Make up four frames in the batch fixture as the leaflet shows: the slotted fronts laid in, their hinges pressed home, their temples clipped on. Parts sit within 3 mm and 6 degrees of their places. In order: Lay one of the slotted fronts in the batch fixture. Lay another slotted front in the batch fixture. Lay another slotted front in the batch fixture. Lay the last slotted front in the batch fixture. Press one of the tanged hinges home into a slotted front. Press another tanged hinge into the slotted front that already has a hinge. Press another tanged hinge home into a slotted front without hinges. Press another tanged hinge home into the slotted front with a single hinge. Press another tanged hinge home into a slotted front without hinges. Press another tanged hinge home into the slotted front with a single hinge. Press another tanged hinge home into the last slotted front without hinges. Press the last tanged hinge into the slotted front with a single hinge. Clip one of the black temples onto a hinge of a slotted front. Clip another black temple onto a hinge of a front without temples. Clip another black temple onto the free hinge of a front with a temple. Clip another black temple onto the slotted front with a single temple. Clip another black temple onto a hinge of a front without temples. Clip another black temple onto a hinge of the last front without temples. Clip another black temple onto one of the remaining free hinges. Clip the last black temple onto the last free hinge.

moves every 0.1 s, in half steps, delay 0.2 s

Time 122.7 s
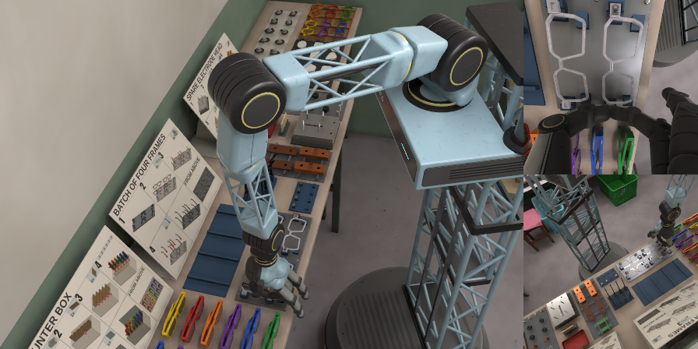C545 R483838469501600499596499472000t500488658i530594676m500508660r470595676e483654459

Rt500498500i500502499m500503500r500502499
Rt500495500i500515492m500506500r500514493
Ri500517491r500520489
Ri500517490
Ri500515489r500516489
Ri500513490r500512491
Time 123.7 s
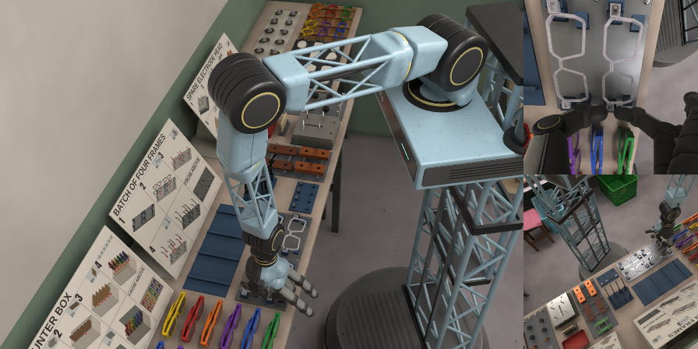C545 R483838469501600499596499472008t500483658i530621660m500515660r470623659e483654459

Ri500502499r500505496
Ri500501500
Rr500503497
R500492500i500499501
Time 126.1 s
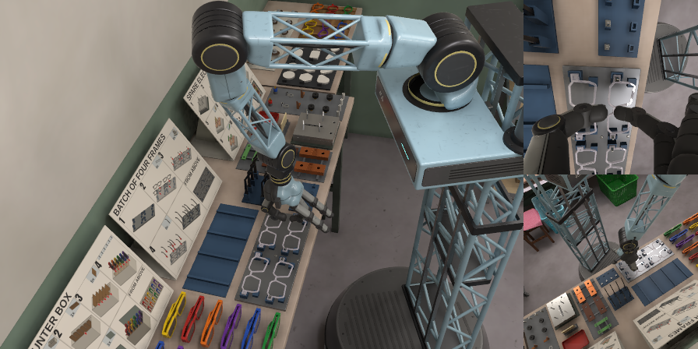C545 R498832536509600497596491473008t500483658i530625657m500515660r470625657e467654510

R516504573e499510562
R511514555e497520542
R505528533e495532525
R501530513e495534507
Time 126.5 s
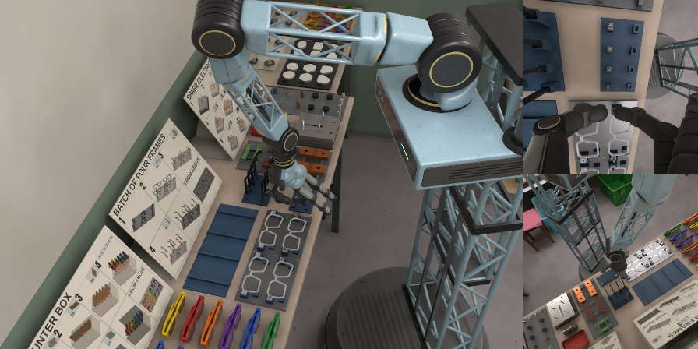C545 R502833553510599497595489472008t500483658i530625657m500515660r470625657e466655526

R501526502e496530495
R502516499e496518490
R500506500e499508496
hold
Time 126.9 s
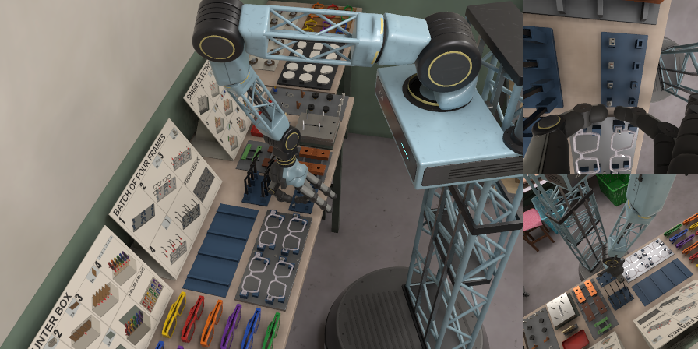C545 R503838558510599497595489472008t500483658i530625657m500515660r470625657e466662530

hold
hold
hold
hold
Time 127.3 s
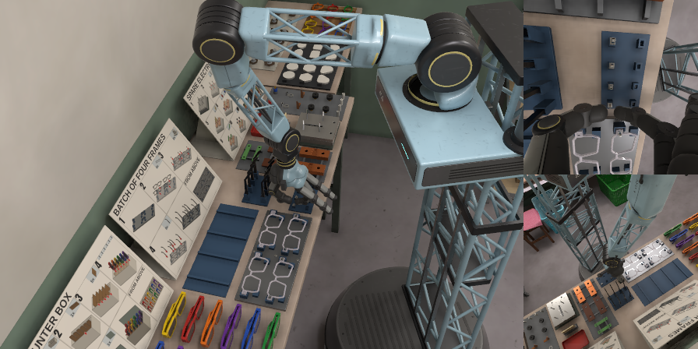C545 R503839558510599497595490472008t500483658i530625657m500515660r470625657e466663529

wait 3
R500502500
R500504500
R501508502
R503508500
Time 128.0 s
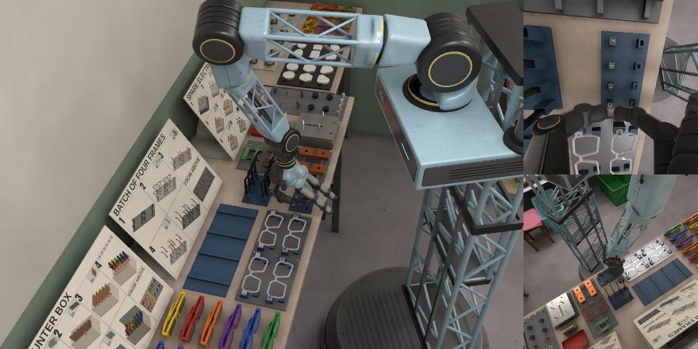C545 R503839558510599497595490472008t500483658i530625657m500515660r470625657e466663529

R501508502
R500506500
hold
hold
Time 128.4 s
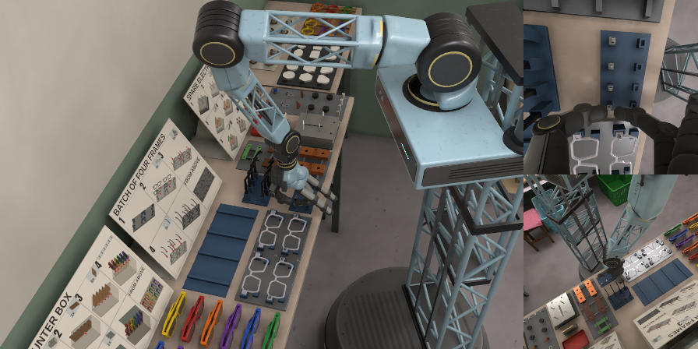C545 R503841558510599497595489472008t500483658i530625657m500515660r470625657e465664529

hold
Rt500504500m500496500
Rt500505500m500495500
Rt500505500m500495500
Rt500504500m500495500
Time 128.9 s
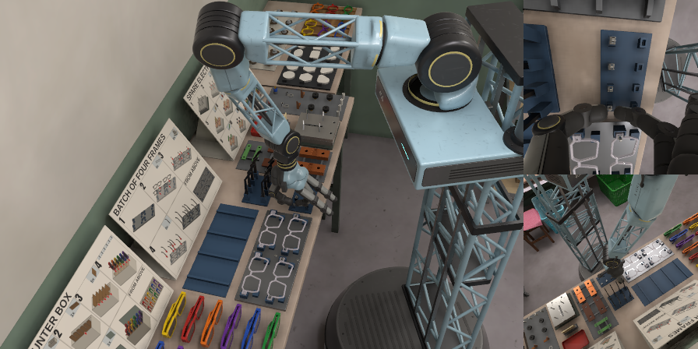C545 R503841558510599497595489472008t500483658i530625657m500514660r470625657e465665529

Rt500504500m500496500
Rt500500499m500498499r500499501
Rt500502498i500497503m500495497r500495505
Ri500493506r500493506
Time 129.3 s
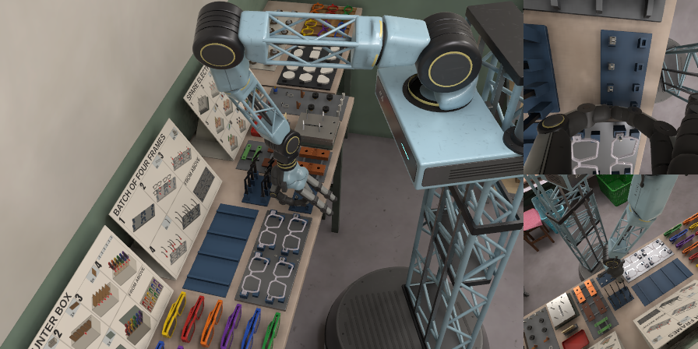C545 R503841558510599497595490472000t500488658i530625657m500509661r470625657e465665529

Rt500503498i500492506r500493506
Ri500492506m500495497r500492506
Ri500492506r500492506
Ri500492505r500492506
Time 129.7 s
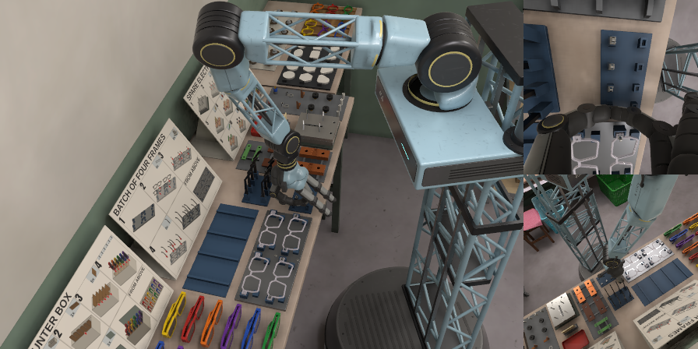C545 R503841558510599497595490472000t500488658i530619662m500508660r470619662e465665529

R500492500i500492505r500492505
R500484500i500492505r500492505
R501470502i500492505r500493504
R499462498i500492505r500493504
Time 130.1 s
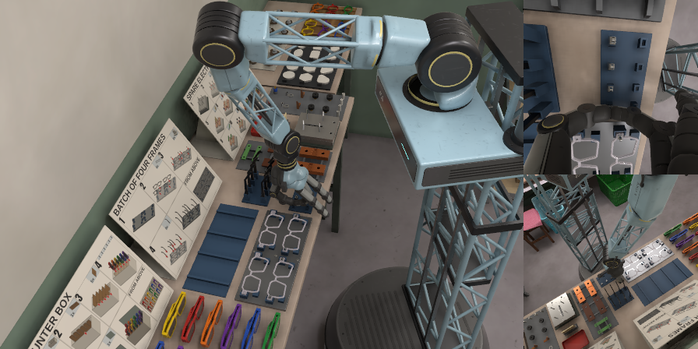C545 R503841558510599497595490472000t500488658i530609669m500508660r470610669e465665529

R491464484i500492504r500494503
R483472465
R474482443i500496502r500496502
R465490430i500496501r500496502
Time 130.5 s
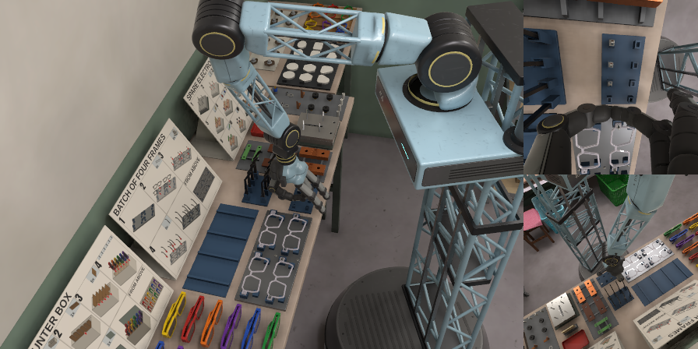C545 R502834557510599497595490472000t500488658i530600674m500508660r470601673e466657528

R461498419500498500500
R461502412
R458500406e504482459
R460500405t500504498r500498500
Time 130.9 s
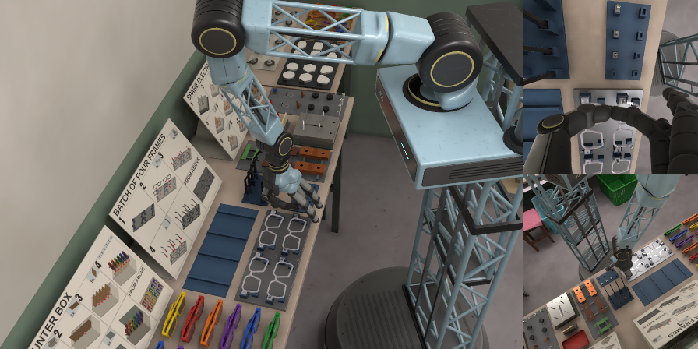C545 R496832544510599497595490472000t500488658i530594676m500508660r470597676e467652520

R459500408
R461504409
R457502408
R452500409
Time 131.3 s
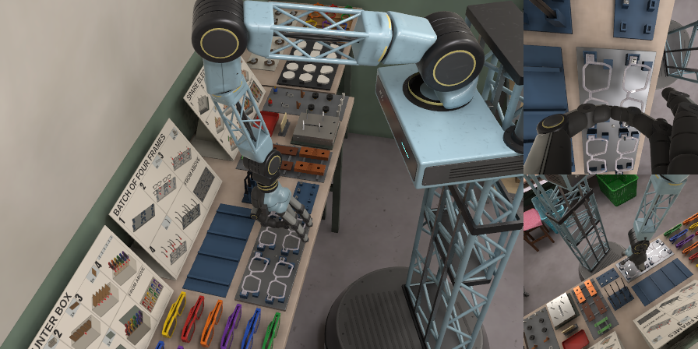C545 R488832526510599497596490472000t500488658i530594676m500508660r470594676e468649511

R455498409
R458498409
R459498408497500500500
R458496409
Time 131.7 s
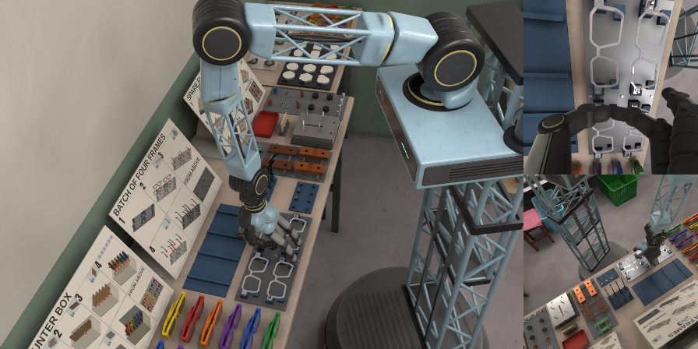C545 R479832507510599497596490472000t500489658i530594676m500508660r470594676e469647506

R459498416498500501500
R463500421
R469502431
R474502443
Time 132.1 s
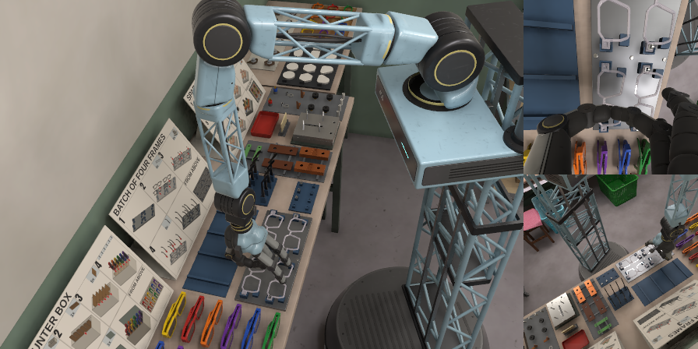C545 R470832489510599497596489473000t500489658i530594676m500508660r470594676e469648504

R481510460
R489518472
R497522484
R499520493
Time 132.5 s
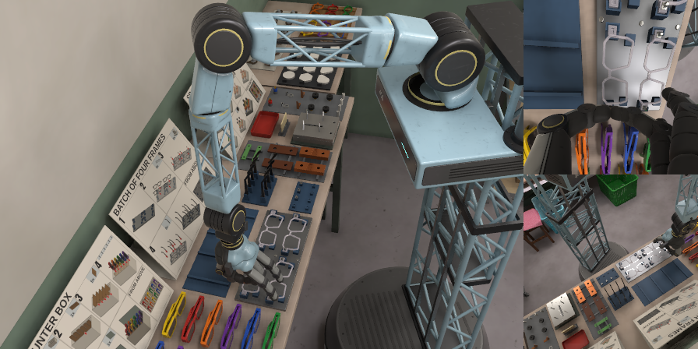C545 R465833477510599497596490473000t500489658i530594676m500508660r470594676e469650501

R502512499
hold
hold
hold
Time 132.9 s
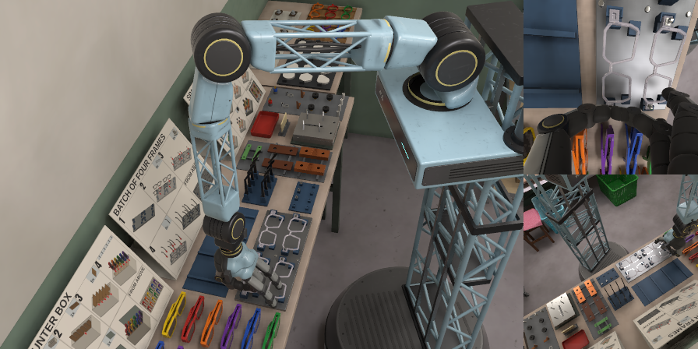C545 R464836475510599497596490473000t500489658i530594676m500508660r470594676e468654500

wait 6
R500500500
R500502497
R500504497
R499506498
hold
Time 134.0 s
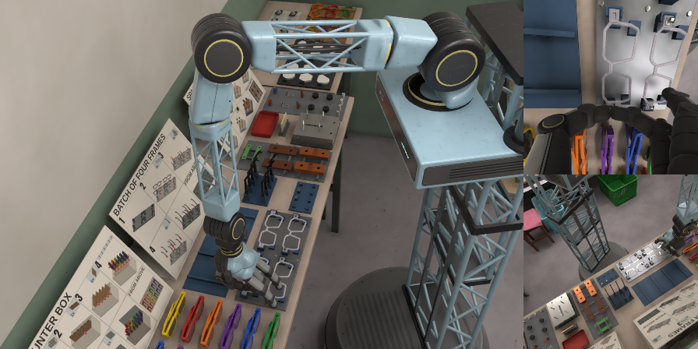C545 R464837475510599497596490473000t500489658i530594676m500508660r470594676e468654499

R500504500
hold
R499504498
hold
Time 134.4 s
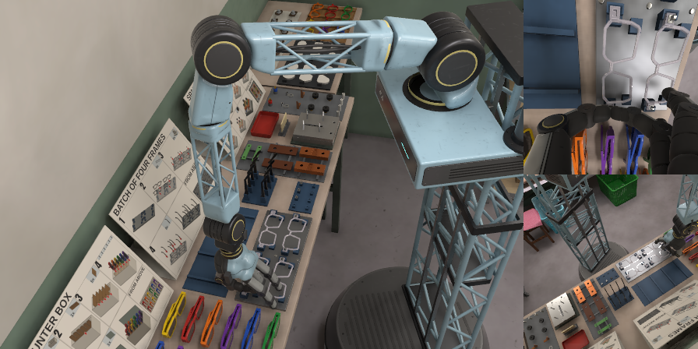C545 R464838475510599497596490473000t500489658i530594676m500508660r470594676e468655499

R500504500
R502504499
hold
R499504498
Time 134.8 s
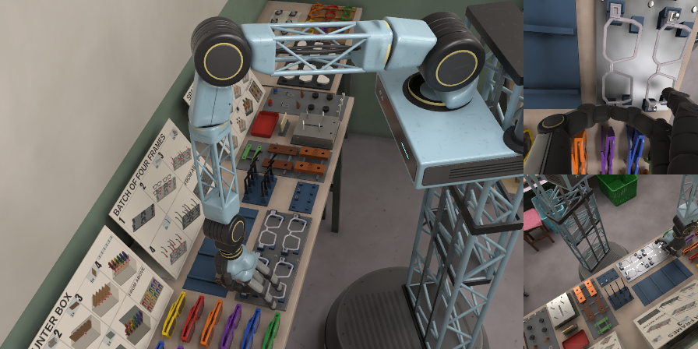C545 R464838475510599497596490473000t500489658i530594676m500508660r470594676e468656499

R498506501
R500500500
hold
hold
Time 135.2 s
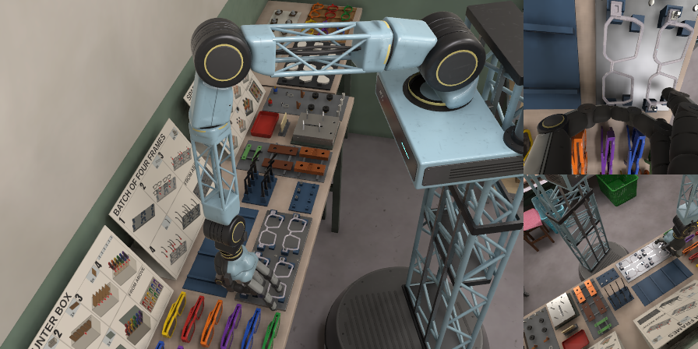C545 R464839474509599497596490473000t500489657i530594676m500509660r470594676e468656499

hold
hold
hold
Rt500503498m500495498
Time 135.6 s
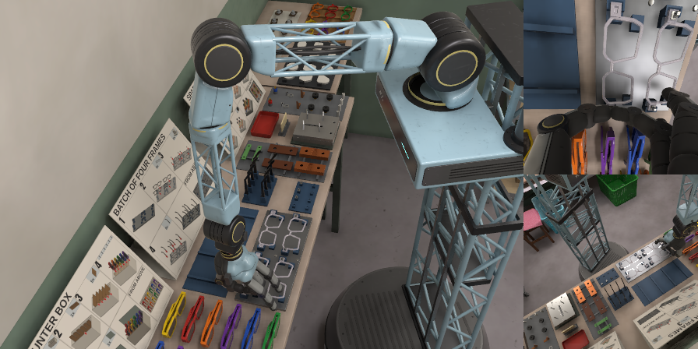C545 R464839474509599497596490473000t500489657i530594676m500509660r470594676e468656499

Rt500501499m500498499
Rt500499500m500501500
hold
Rt500499500
Rt500498500m500502500
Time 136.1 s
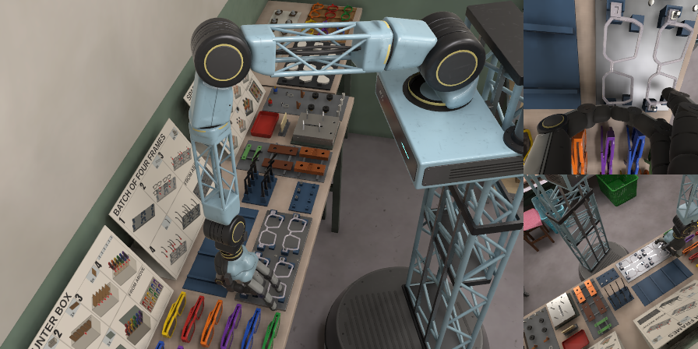C545 R464839474509599497596490473000t500488657i530594676m500509660r470594676e468656499

Rt500497500i500504498m500504500r500504498
Rt500496500m500505500
Rt500496500i500514493r500516492
Ri500521488r500520489
Ri500520488
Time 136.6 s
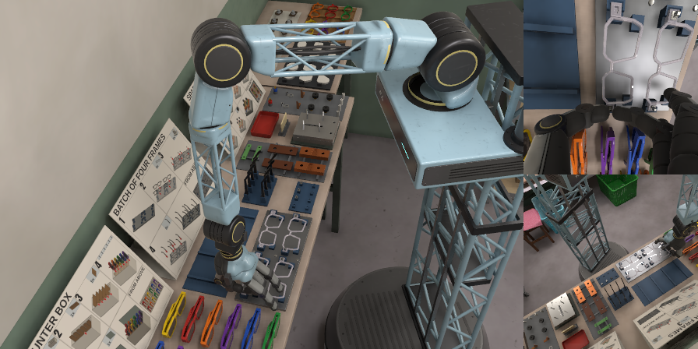C545 R464839474510599497596490473005t500485658i530597674m500513660r470598674e468656499

Ri500513491r500515489
Ri500510492r500510492
hold
Ri500505496r500504497
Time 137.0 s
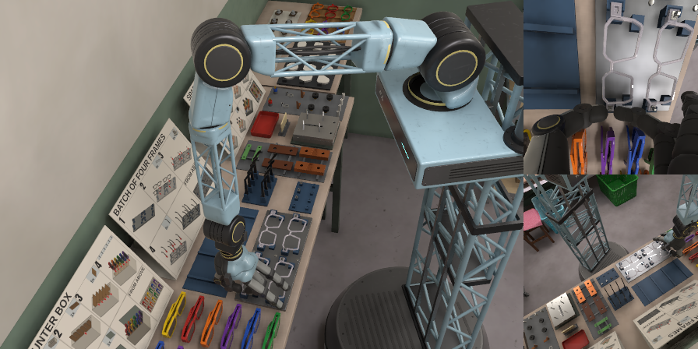C545 R464839474510599497596490473008t500483657i530618662m500515660r470619662e468656499

Ri500503498
R500496500
R498488501r500502498
R498478504
R504470510
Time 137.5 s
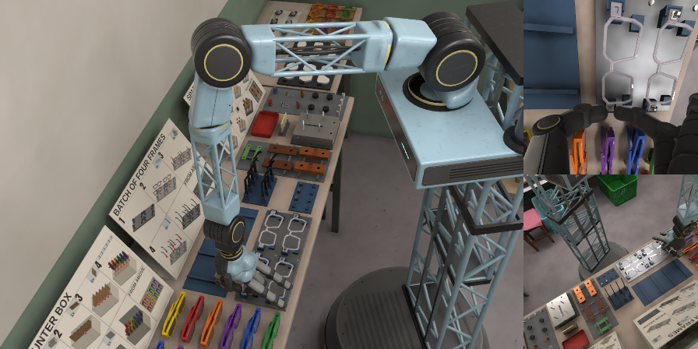C545 R464839474510599497596490473008t500483657i530625657m500515660r470623659e468656499

R510470523
R517480541
R523492560
R531500572
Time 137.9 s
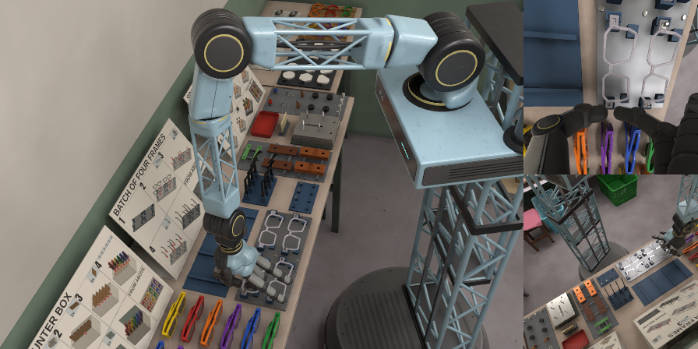C545 R465833476509600496596490473008t500483657i530625657m500515660r470623659e469651500

R533502583
R541502592
R544504599
R544504602502500499500
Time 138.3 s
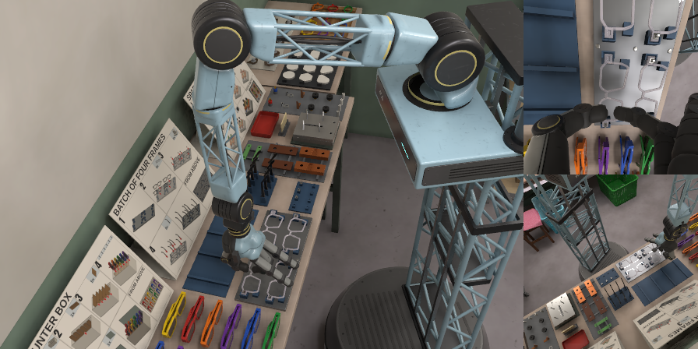C545 R470833490509599496596490473008t500483657i530625657m500515660r470623659e469648504

R542504599
R540502598
R543500598
R545496597e496506535
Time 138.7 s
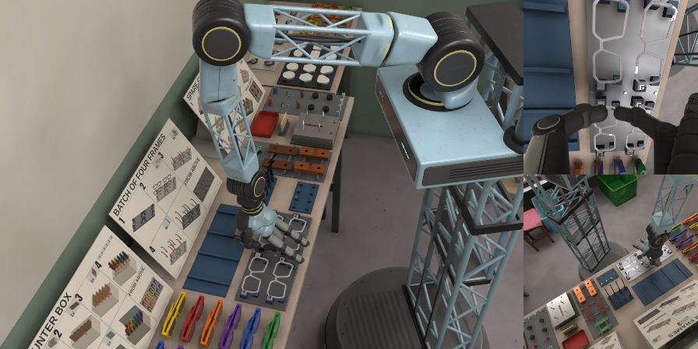C545 R479833510510599497596490473008t500483657i530625657m500515660r470623659e468649508

R546494595e496508538
R547496597e496512538
R547500597
R546502595
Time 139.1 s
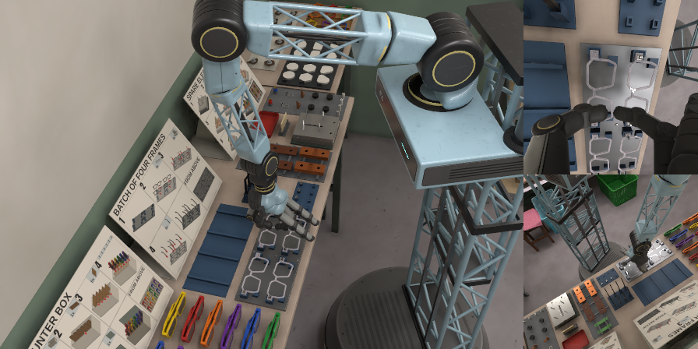C545 R488833529510599497596490473008t500483657i530625657m500515660r470623659e467650515

R542502594
R542500591
R541500584
R536498572
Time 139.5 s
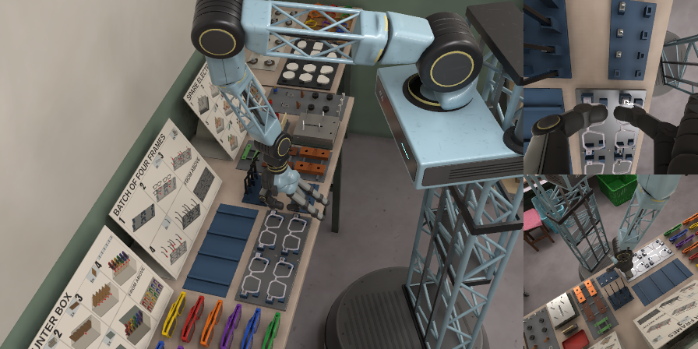C545 R497833548510599497596490473008t500483657i530625657m500515660r470623659e467654523

R527504559
R517518538
R508530522e497534521
R504532507e497532508
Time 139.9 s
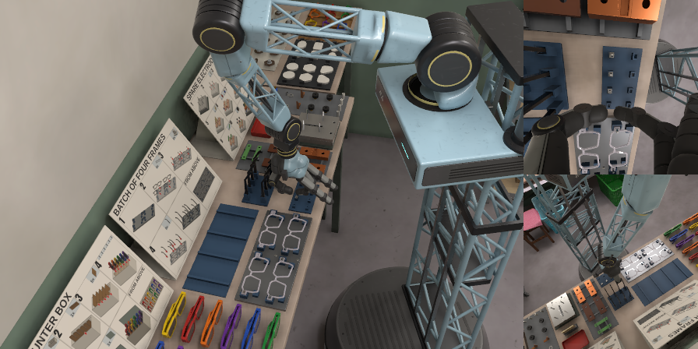C545 R504833563510599497596490473008t500483657i530625657m500515660r470623659e467657533

R500522503e497522503
R502512499e498514494
Re499502496
hold
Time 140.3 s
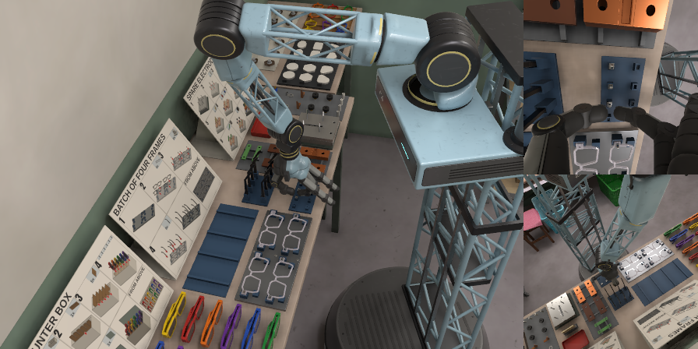C545 R505839566510599497596489473008t500483657i530625657m500515660r470623659e466664535

R498498501
hold
hold
hold
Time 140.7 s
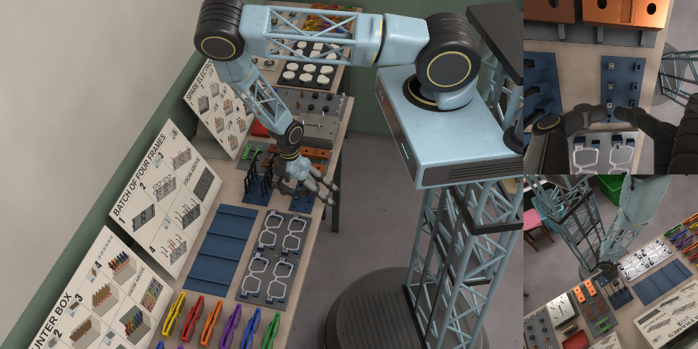C545 R505839566510599497596490473008t500483657i530625657m500515660r470623659e466664535

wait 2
R500502500
R500504500
R501506502
R501508502
R501508502
R498506501
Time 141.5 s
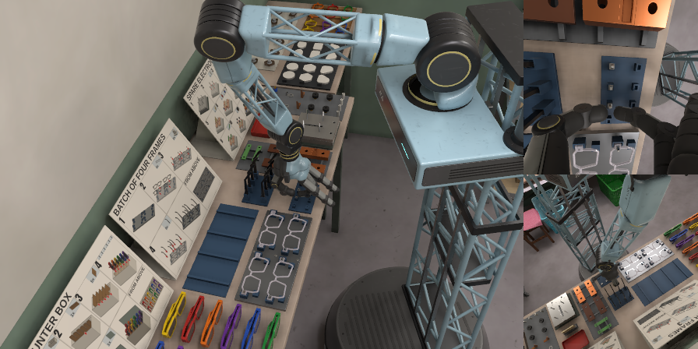C545 R505840566510599497596490473008t500483657i530625657m500515660r470623659e466665535

hold
hold
hold
Rt500503500m500497500r500502498
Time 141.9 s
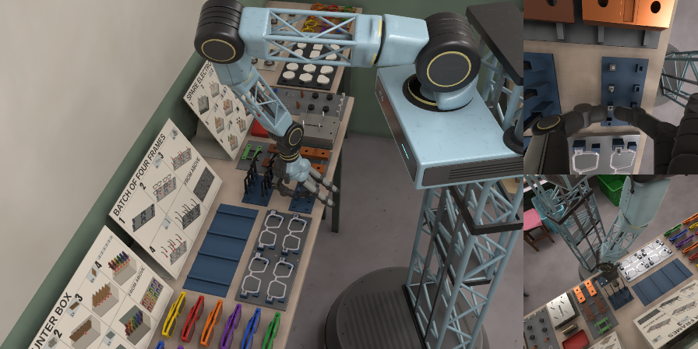C545 R505841567510599497596490473008t500483657i530625657m500515660r470623659e466666535

Rt500505500m500495500
hold
Rt500504500m500495500
Rt500504500m500496500
hold
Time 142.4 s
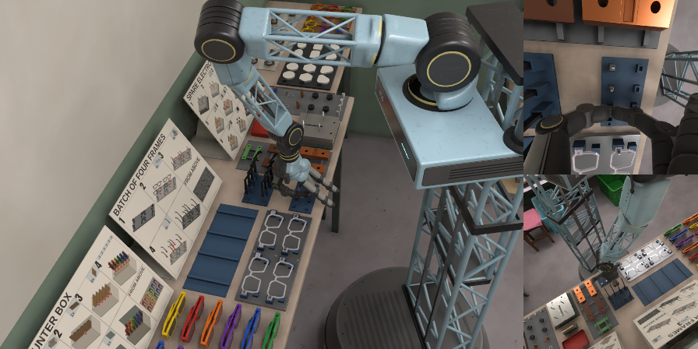C545 R505841567510599497596490473000t500487657i530625657m500510660r470622659e466666535

Rt500500499i500499500m500498499r500502498
Rt500502498i500496503m500494497r500499501
Ri500492507m500493496r500494505
Rt500503499i500492506r500491507
Ri500492506r500491507
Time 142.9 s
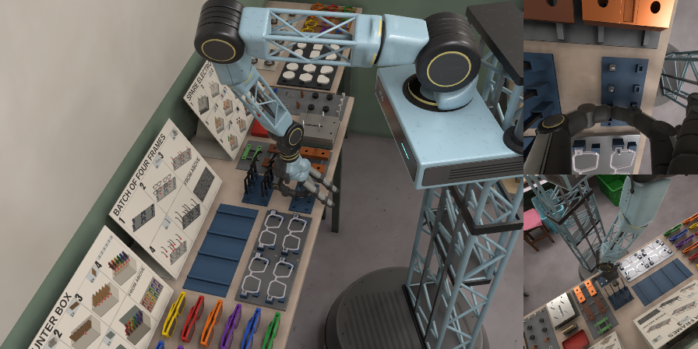C545 R505841567510599497596490473000t500488658i530623658m500509660r470621660e466666535

Ri500492506r500492506
Rt500503498i500492505r500493505
Ri500492505r500496503
Ri500492505
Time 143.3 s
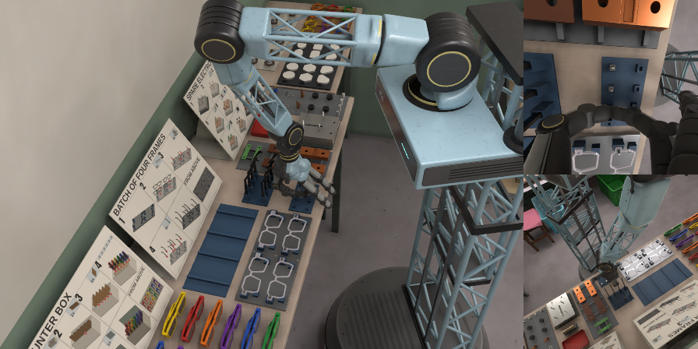C545 R505841567510599497596490473000t500488658i530614666m500508660r470612667e466666535

Ri500492505
Ri500492505
hold
hold
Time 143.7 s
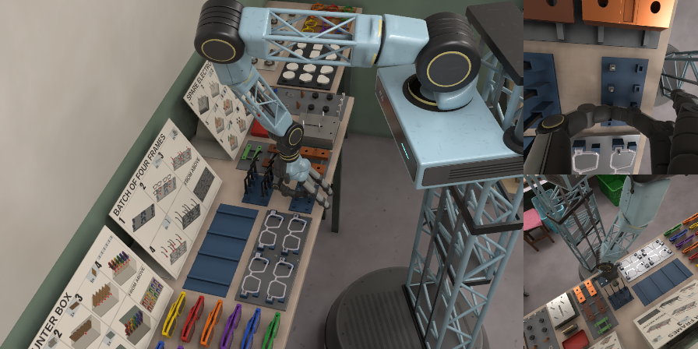C545 R505841566510599497596490473000t500488658i530605672m500508660r470608670e466666535

R500494500
R501484502
R502472499
R499464496
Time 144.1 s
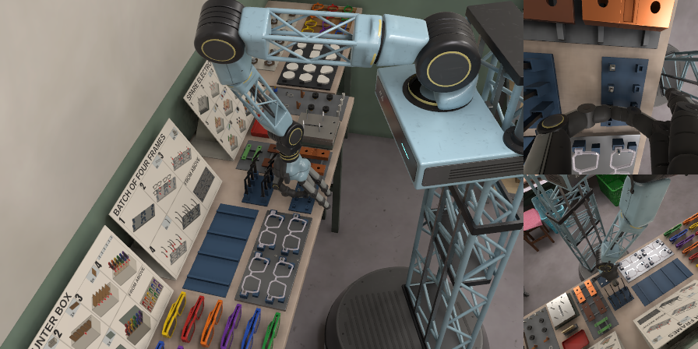C545 R505841566510599497596490473000t500488658i530599675m500508660r470608670e466666535

R490468477
R479480457
R467490438
R461496428
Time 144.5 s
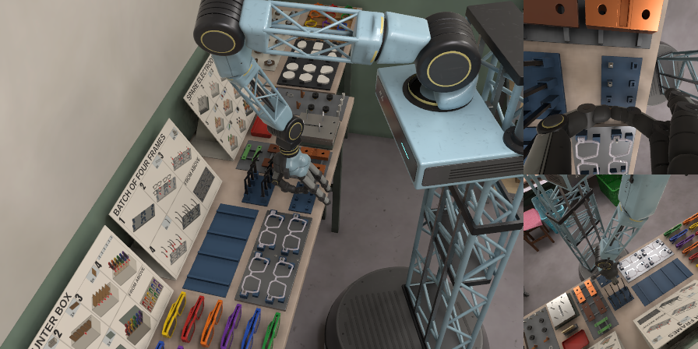C545 R505834565510599497596490473000t500488658i530599675m500508660r470608670e466659534

R452498417
R447498409
R443500404
R444502406
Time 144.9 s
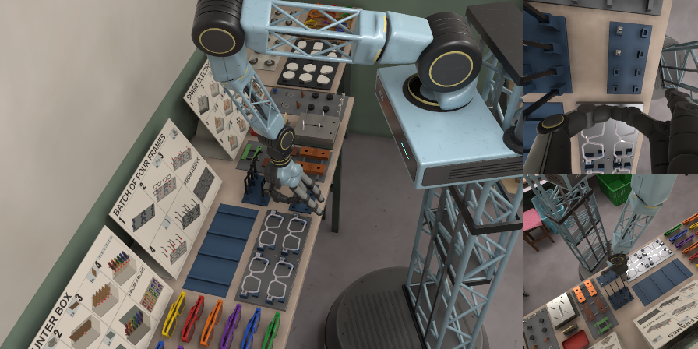C545 R497833551510599497596490473000t500488658i530599675m500508660r470608670e467654525

R447504403
R448502402
R452500406
R458500415
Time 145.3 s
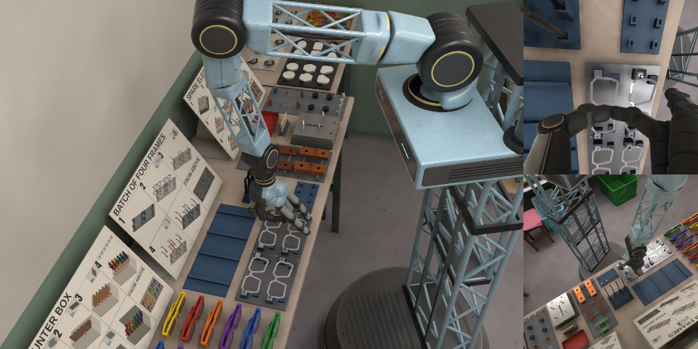C545 R486833532510599497596490473000t500488658i530599675m500508660r470608670e467650518

R464498428
R467498438
R478504453
R489516467
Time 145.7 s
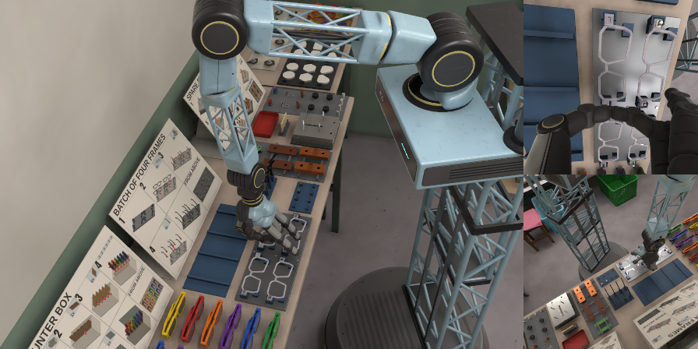C545 R477834515510599497596490473000t500488658i530599675m500508660r470608670e468649514

R498522483
R501520492
R501512502
hold
